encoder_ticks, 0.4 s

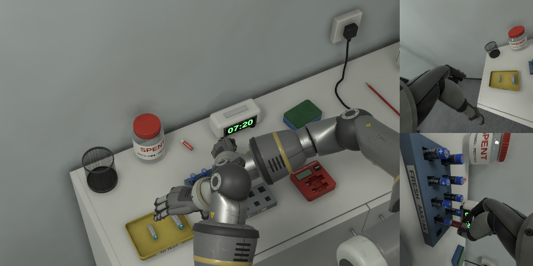R joints 52 48 -70 82 11 -94 53, 541 -441 59, -38 -62 -68, 87 -50 -2, 5, tips 13 26 105, 14 49 106, 5 37 58, -8 35 52, -18 33 47. L joints 69 0 -57 96 22 -110 62, 554 -102 296, 0 0 -100, -100 0 0, 81, tips 13 10 103, 18 -89 104, 3 -89 105, -11 -90 102, -24 -88 86. Torso joints 282. Camera 293 555 1472, 20 -58 -79, -95 -31 -1
2639,2599,1249,2984,2173,979,2654,5,13,26,105,14,49,106,5,37,58,-8,35,52,-18,33,47,2828,2047,1401,3146,2303,800,2754,81,13,10,103,18,-89,104,3,-89,105,-11,-90,102,-24,-88,86,282

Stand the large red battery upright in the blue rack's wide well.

2631,2592,1249,2972,2169,992,2663,0,14,30,104,14,45,105,5,37,58,-8,34,51,-18,33,47,2828,2047,1401,3146,2303,800,2754,81,13,10,103,18,-89,104,3,-89,105,-11,-90,102,-24,-88,86,282
